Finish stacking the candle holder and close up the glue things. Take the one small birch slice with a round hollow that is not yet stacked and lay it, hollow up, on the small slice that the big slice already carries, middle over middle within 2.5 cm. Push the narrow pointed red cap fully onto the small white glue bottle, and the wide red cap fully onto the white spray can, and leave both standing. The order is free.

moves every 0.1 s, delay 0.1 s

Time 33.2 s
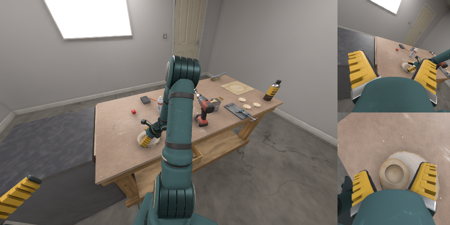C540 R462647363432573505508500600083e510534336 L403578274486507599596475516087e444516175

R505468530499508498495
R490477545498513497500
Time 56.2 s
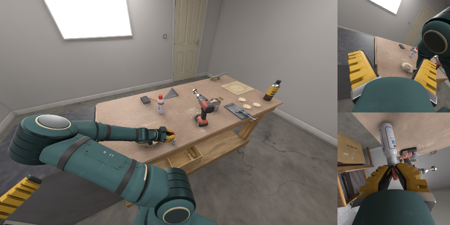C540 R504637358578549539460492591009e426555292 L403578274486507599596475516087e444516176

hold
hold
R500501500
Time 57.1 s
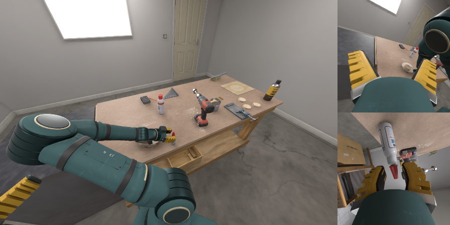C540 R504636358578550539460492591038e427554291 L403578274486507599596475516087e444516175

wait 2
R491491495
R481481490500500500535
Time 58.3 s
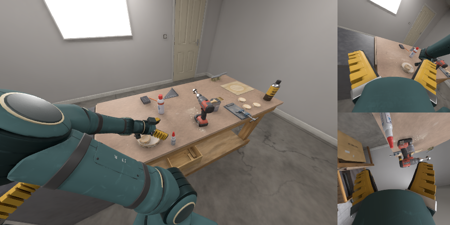C540 R491614351577551539459492591078e448528273 L403578274486507599596475515087e444516176

hold
hold
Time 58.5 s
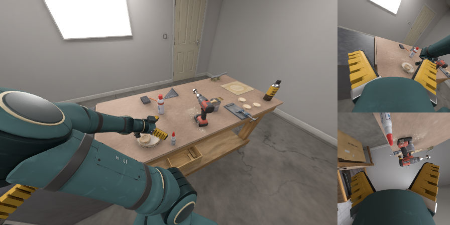C540 R491612351577550539460492591087e449528273 L403578274486507599596475516087e444516176

hold
hold
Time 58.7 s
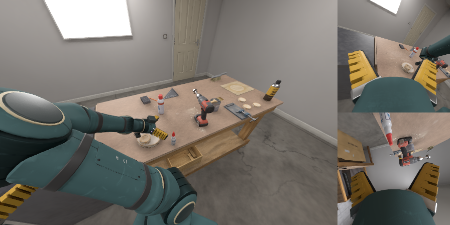C540 R491612352577550539460492591087e449528273 L403578274486507599596475516087e444516176

hold
hold
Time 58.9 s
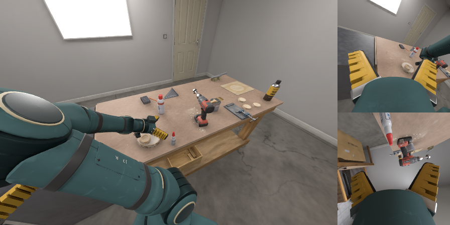C540 R491612352578550539460492591087e449528273 L403578274486507599596475516087e444516176

hold
hold
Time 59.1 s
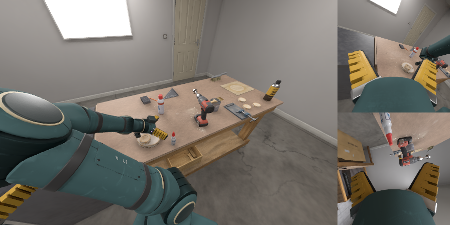C540 R491612352578550539460492591087e449528273 L403578274486507599596475516087e444516176

hold
hold
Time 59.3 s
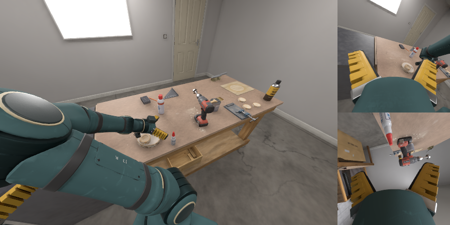C540 R491612352578550539460492591087e449528273 L403578274486507599596475516087e444516176

done
